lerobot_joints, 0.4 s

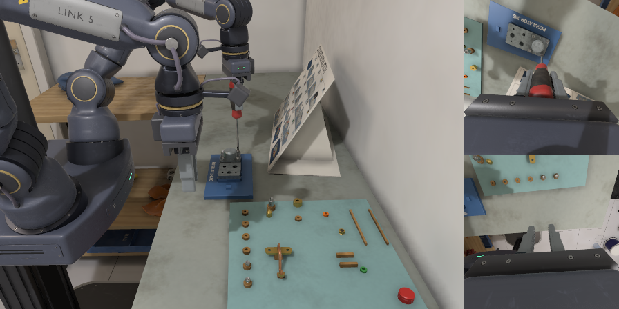R joints -6 9 -6 102 -20 71 6, 406 -276 1047, 0 0 -100, 1 -100 0, 24. L joints 6 33 38 87 -38 79 -124, 479 116 1034, 0 0 -100, -26 96 0, 30. Torso joints 505. Base. Camera 498 -761 1350, -4 88 -47, 100 2 -4
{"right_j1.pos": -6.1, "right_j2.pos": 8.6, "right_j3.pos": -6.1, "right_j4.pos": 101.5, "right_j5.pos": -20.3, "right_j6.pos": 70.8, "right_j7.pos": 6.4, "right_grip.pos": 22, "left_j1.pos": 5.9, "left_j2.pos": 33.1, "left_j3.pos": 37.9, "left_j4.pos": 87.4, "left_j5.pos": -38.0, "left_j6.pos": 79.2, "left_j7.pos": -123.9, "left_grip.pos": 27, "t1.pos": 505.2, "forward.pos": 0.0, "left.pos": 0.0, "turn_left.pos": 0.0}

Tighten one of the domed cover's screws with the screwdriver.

{"right_j1.pos": -6.1, "right_j2.pos": 8.6, "right_j3.pos": -6.1, "right_j4.pos": 101.5, "right_j5.pos": -20.4, "right_j6.pos": 70.8, "right_j7.pos": 6.4, "right_grip.pos": 22, "left_j1.pos": 8.0, "left_j2.pos": 34.0, "left_j3.pos": 41.7, "left_j4.pos": 86.9, "left_j5.pos": -39.6, "left_j6.pos": 81.0, "left_j7.pos": -141.4, "left_grip.pos": 1, "t1.pos": 505.2, "forward.pos": -0.1, "left.pos": 0.0, "turn_left.pos": 0.0}
